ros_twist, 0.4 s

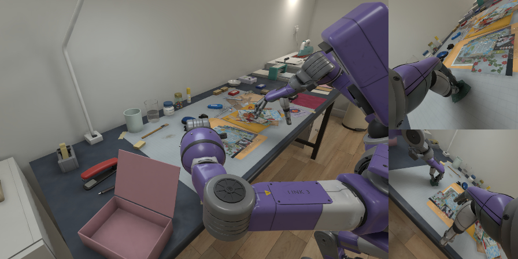R 460 -30 162, -1 0 -100, 97 26 -1, 96, tips 15 -12 123, 21 106 124, 4 106 125, -13 107 122. L 650 160 27, 11 -11 -99, -73 66 -16, 0, tips 16 -38 125, 21 -54 125, 4 -53 124, -13 -55 122. Camera 176 649 526, 62 -60 -51, -71 -71 -4

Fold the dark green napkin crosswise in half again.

right_twist: {linear: {x: 0.000, y: 0.000, z: 0.000}, angular: {x: 0.00, y: 0.00, z: 0.00}}
right_gripper: {position: 0.096}
right_thumb: {thumb_x: 0.000, thumb_y: 0.000, thumb_z: 0.000}
right_index: {index_x: 0.000, index_y: 0.000, index_z: 0.000}
right_middle: {middle_x: 0.000, middle_y: 0.000, middle_z: 0.000}
right_ring: {ring_x: 0.000, ring_y: 0.000, ring_z: 0.000}
left_twist: {linear: {x: -0.018, y: 0.011, z: 0.035}, angular: {x: 0.39, y: 0.46, z: 0.31}}
left_gripper: {position: 0.000}
left_thumb: {thumb_x: 0.000, thumb_y: 0.000, thumb_z: 0.000}
left_index: {index_x: 0.000, index_y: 0.000, index_z: 0.000}
left_middle: {middle_x: 0.000, middle_y: 0.000, middle_z: 0.000}
left_ring: {ring_x: 0.000, ring_y: 0.000, ring_z: 0.000}
